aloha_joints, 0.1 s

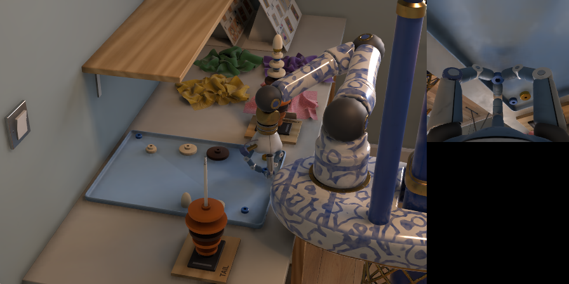R joints 97 81 76 145 -97 75 109, 290 -127 23, 0 0 -100, 50 -87 0, 16, tips 0 -16 131, 14 7 131, -14 8 131. Torso joints 519. Base. Camera -99 1492 1184, 27 -80 -54, -95 -32 -1
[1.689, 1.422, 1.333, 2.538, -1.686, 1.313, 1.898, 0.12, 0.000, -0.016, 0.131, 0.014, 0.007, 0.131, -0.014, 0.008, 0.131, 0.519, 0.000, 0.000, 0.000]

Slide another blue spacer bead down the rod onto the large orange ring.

[1.688, 1.406, 1.363, 2.536, -1.649, 1.317, 1.892, 0.01, 0.000, -0.013, 0.129, 0.007, 0.004, 0.127, -0.008, 0.004, 0.127, 0.519, 0.000, 0.000, 0.000]
